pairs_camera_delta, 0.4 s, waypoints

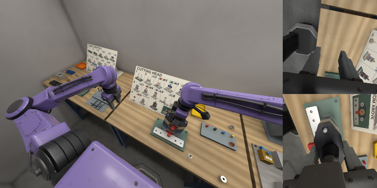R 192 136 514, -1 67 74, 48 -65 59, 56. L -152 61 557, 0 68 73, 49 -64 59, 42. Base. Camera 651, 0 -68 -73

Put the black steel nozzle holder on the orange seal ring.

R: position x=+0 y=+1 z=+1 rotation rx=-0.5 ry=+0.4 rz=-0.4 grip=+15 | L: position x=+0 y=+0 z=+0 | base forward=+0 left=+0 turn_left=+0.0
